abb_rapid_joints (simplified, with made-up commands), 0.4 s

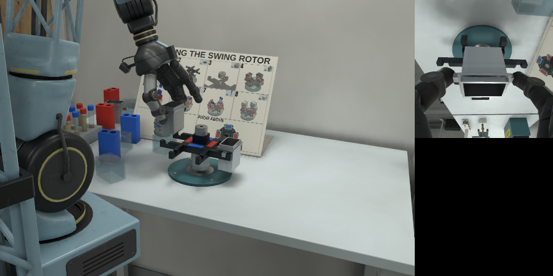R joints -3 7 29 124 -30 58 34, 508 148 161, 14 -35 -93, 95 31 3, 79, tips 0 -53 176, 30 98 176, 0 50 178, -30 96 176. Torso joints 355. Base. Camera -278 -663 514, 70 61 -36, 67 -74 3
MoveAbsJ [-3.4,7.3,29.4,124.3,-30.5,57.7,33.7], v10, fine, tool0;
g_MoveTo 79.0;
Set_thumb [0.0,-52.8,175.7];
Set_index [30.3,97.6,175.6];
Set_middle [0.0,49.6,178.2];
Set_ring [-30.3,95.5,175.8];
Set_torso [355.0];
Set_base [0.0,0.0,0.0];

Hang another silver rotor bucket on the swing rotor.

MoveAbsJ [-3.6,7.9,29.2,124.9,-31.3,56.7,34.2], v30, fine, tool0;
g_MoveTo 64.0;
Set_thumb [0.0,-44.7,175.1];
Set_index [30.3,97.7,175.5];
Set_middle [0.0,36.2,177.0];
Set_ring [-30.3,95.2,175.9];
